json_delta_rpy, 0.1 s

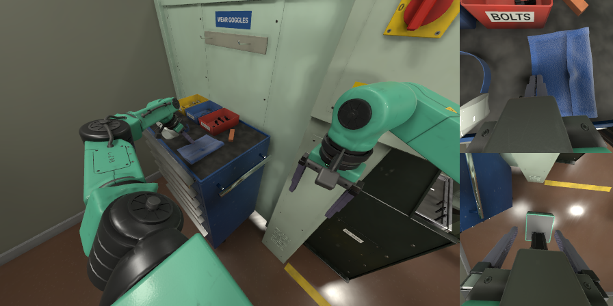R 383 77 175, 0 0 -100, 0 -100 0, 80. L 382 652 17, 45 -8 -89, 3 -99 11, 2. Camera 108 62 502, 50 55 -67, 74 -68 0

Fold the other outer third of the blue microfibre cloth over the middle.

{"left": {"position": {"x": 0.2, "y": 0.0, "z": 0.5}, "grip": 0.00}}
